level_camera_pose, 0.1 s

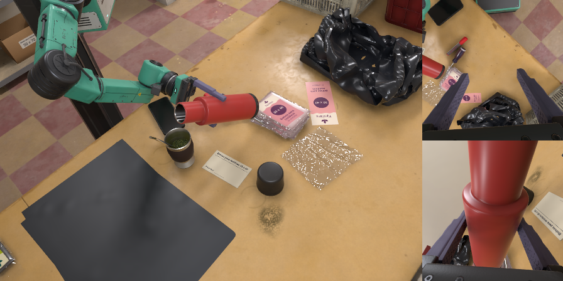R -72 701 640, 80 17 -58, -40 87 -30, 73. L -80 462 978, 0 100 0, -1 0 100, 80. Camera 856, -10 79 61, 99 12 0
R482675410580517442460587470073 L480616495500600500499500600080

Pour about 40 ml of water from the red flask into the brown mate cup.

R480679414581514443468592477062
